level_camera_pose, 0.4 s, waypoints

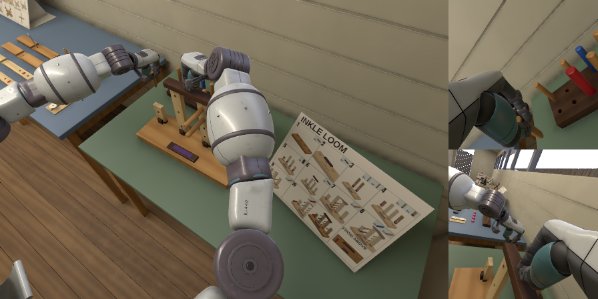R -132 553 660, -30 94 19, -41 -30 86, 0, tips 19 57 150, 26 67 156, 9 56 79. L -335 703 928, -12 93 33, -48 24 -84, 4, tips 22 -45 152, 33 -64 153, 9 -74 155. Base. Camera 1637, -2 81 59, 100 3 0
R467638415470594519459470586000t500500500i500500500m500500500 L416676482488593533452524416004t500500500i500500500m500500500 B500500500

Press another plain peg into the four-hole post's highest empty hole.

R467643417471594518459471586000t506521491i505469486 L409662467481585549431524432000t501486495i499504498m500510495
